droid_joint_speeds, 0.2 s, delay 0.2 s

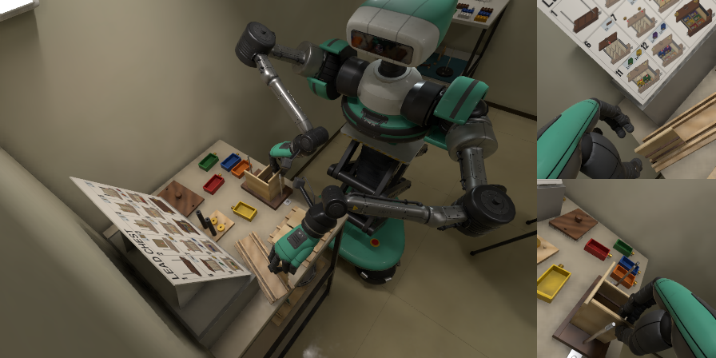R joints 138 26 -125 121 -79 99 -12, 412 -157 918, 7 -4 -100, 6 -100 5, 1, tips 15 37 124, 23 54 126, 6 53 125, -10 43 56, -22 42 51. L joints 94 35 -75 91 57 -67 42, 646 71 949, 9 -4 -100, -96 26 -10, 37, tips 15 -21 124, 24 -72 126, 6 -73 125, -10 -40 66, -21 -39 60. Torso joints 189. Base. Camera 862 297 1672, -41 -48 -78, -67 74 -9

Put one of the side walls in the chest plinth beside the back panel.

[-0.02, 0.00, -0.02, 0.02, -0.02, -0.02, 0.03, 1.00, -0.005, -0.003, 0.002, 0.000, 0.000, 0.000, 0.000, 0.000, 0.000, 0.000, 0.000, 0.000, 0.000, 0.000, 0.000, 0.00, 0.00, 0.00, 0.00, 0.00, 0.00, 0.00, 0.62, 0.000, 0.000, 0.000, 0.000, 0.000, 0.000, 0.000, 0.000, 0.000, 0.000, 0.000, 0.000, 0.000, 0.000, 0.000, 0.000, 0.000, 0.000, 0.00]
